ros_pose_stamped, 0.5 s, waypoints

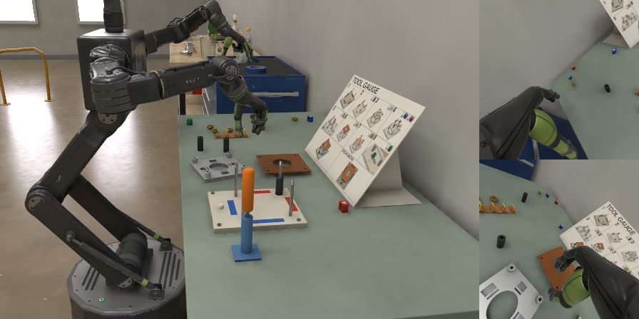R 465 -316 127, 0 0 -100, 80 60 0, 43, tips 15 18 124, 24 75 125, 6 76 125, -10 41 66, -22 39 59. L 446 252 249, 0 0 -100, -100 0 0, 96, tips 15 12 123, 24 -105 124, 6 -106 125, -10 -40 66, -21 -39 60. Base. Camera 377 -1505 517, 5 93 -37, 100 -5 2
right_pose: {position: {x: 0.4650, y: -0.3163, z: 0.1270}, orientation: {x: 0.449, y: 0.893, z: -0.001, w: 0.002}}
right_gripper: {position: 0.0426}
right_thumb: {thumb_x: 0.0151, thumb_y: 0.0179, thumb_z: 0.1241}
right_index: {index_x: 0.0237, index_y: 0.0754, index_z: 0.1252}
right_middle: {middle_x: 0.0063, middle_y: 0.0757, middle_z: 0.1253}
right_ring: {ring_x: -0.0096, ring_y: 0.0406, ring_z: 0.0658}
right_little: {little_x: -0.0216, little_y: 0.0394, little_z: 0.0590}
left_pose: {position: {x: 0.4461, y: 0.2517, z: 0.2495}, orientation: {x: 0.707, y: -0.707, z: 0.001, w: 0.000}}
left_gripper: {position: 0.0960}
left_thumb: {thumb_x: 0.0150, thumb_y: 0.0123, thumb_z: 0.1230}
left_index: {index_x: 0.0239, index_y: -0.1054, index_z: 0.1244}
left_middle: {middle_x: 0.0060, middle_y: -0.1061, middle_z: 0.1253}
left_ring: {ring_x: -0.0099, ring_y: -0.0401, ring_z: 0.0662}
left_little: {little_x: -0.0215, little_y: -0.0388, little_z: 0.0600}
base: {forward: 0.0000, left: 0.0000, turn_left: 0.000}

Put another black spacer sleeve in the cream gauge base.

right_pose: {position: {x: 0.4025, y: -0.1541, z: 0.1010}, orientation: {x: 0.339, y: 0.941, z: -0.002, w: 0.002}}
right_gripper: {position: 0.0425}
right_thumb: {thumb_x: 0.0152, thumb_y: 0.0175, thumb_z: 0.1243}
right_index: {index_x: 0.0237, index_y: 0.0752, index_z: 0.1251}
right_middle: {middle_x: 0.0063, middle_y: 0.0761, middle_z: 0.1255}
right_ring: {ring_x: -0.0096, ring_y: 0.0406, ring_z: 0.0659}
right_little: {little_x: -0.0215, little_y: 0.0394, little_z: 0.0591}
left_pose: {position: {x: 0.4459, y: 0.2523, z: 0.2494}, orientation: {x: 0.707, y: -0.707, z: 0.001, w: 0.000}}
left_thumb: {thumb_x: 0.0150, thumb_y: 0.0120, thumb_z: 0.1231}
left_index: {index_x: 0.0231, index_y: -0.1056, index_z: 0.1243}
left_middle: {middle_x: 0.0060, middle_y: -0.1062, middle_z: 0.1253}
left_ring: {ring_x: -0.0100, ring_y: -0.0402, ring_z: 0.0661}
left_little: {little_x: -0.0213, little_y: -0.0389, little_z: 0.0600}
